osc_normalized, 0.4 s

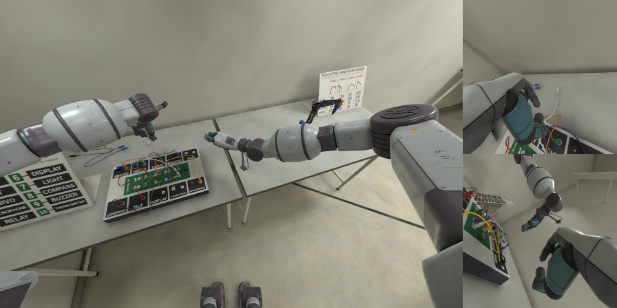R 698 103 153, 57 59 -57, -2 71 70, 6, tips 24 39 133, 26 77 135, 9 54 93. L 694 424 179, -2 1 -100, -45 -90 0, 6, tips 24 -39 133, 26 -77 135, 9 -55 93. Base. Head 0 51. Camera 134 0 740, 63 0 -78, 0 -100 0

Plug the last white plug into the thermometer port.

[0.000, 0.000, 0.000, 0.000, 0.000, 0.000, 0.89, 0.000, 0.000, 0.000, 0.000, 0.000, 0.000, 0.000, 0.000, 0.000, 0.156, 0.161, -0.021, -0.072, -0.155, 0.370, 0.90, 0.000, 0.000, 0.000, 0.000, 0.000, 0.000, 0.000, 0.000, 0.000, 0.000, 0.000, 0.000, 0.000, 0.000]
